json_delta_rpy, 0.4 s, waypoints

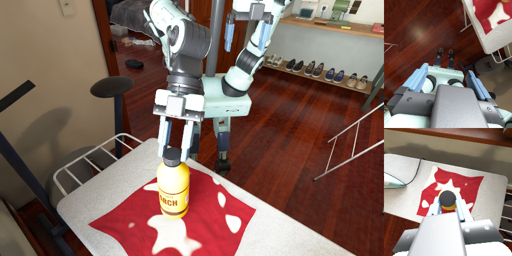R 599 -232 1097, 50 -20 -85, -37 -93 0, 37. L 298 1 1217, 0 0 -100, 0 -100 0, 94. Camera 900 -243 1400, -77 12 -62, 13 99 3

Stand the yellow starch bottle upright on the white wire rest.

{"right": {"position": {"x": -132.3, "y": -113.3, "z": 6.5}, "rotation": {"roll": -0.3, "pitch": -0.3, "yaw": -11.8}, "grip": 0.00}, "left": {"position": {"x": -0.7, "y": -0.1, "z": 0.0}}}
